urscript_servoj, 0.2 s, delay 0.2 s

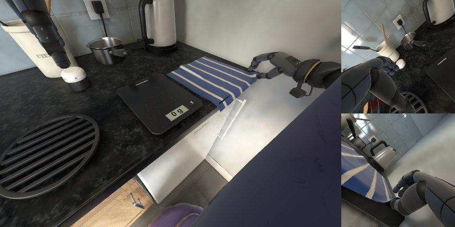R joints -34 19 40 107 98 -18 -68, 319 -556 23, 64 -18 -75, 74 -10 66, 15, tips 17 26 105, 26 57 106, 7 57 106. L joints 98 6 -99 98 -124 84 -84, 475 -43 177, 0 0 -100, -100 0 0, 83, tips 17 11 104, 26 -92 107, 7 -92 107. Torso joints 432. Head -40 48. Camera 204 -52 249, 51 -43 -74, -64 -77 0
servoj([-0.5884, 0.3398, 0.6981, 1.8698, 1.7048, -0.3223, -1.1817]) # right
rq_move(208) # right
set_thumb([0.017, 0.026, 0.105]) # right
set_index([0.026, 0.057, 0.106]) # right
set_middle([0.007, 0.057, 0.106]) # right
servoj([1.7028, 0.1098, -1.7193, 1.7132, -2.1586, 1.4651, -1.4642]) # left
rq_move(0) # left
set_thumb([0.017, 0.011, 0.104]) # left
set_index([0.026, -0.092, 0.107]) # left
set_middle([0.007, -0.092, 0.107]) # left
set_torso([0.432])
set_head([-0.6971, 0.8364])

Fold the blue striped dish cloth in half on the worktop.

servoj([-0.5880, 0.3406, 0.6941, 1.8687, 1.6969, -0.3150, -1.1744]) # right
rq_move(198) # right
set_thumb([0.017, 0.025, 0.106]) # right
set_index([0.026, 0.057, 0.107]) # right
set_middle([0.007, 0.057, 0.107]) # right
servoj([1.7031, 0.1088, -1.7193, 1.7114, -2.1583, 1.4649, -1.4650]) # left
